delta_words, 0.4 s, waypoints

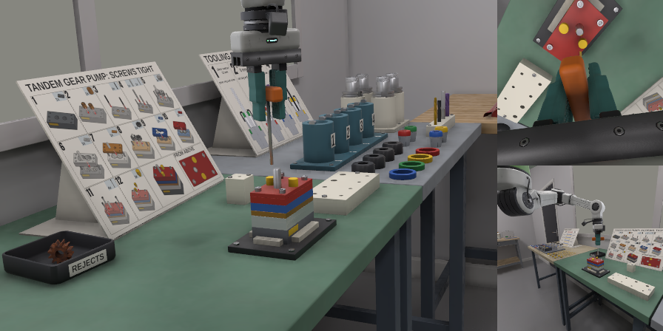R 23 130 973, 0 100 0, -93 0 -37, 21. Base. Camera 1169, -1 21 98, 100 6 0

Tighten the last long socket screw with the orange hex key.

R right 10 up 1 away 18 ccw 55 close 21 B500500500
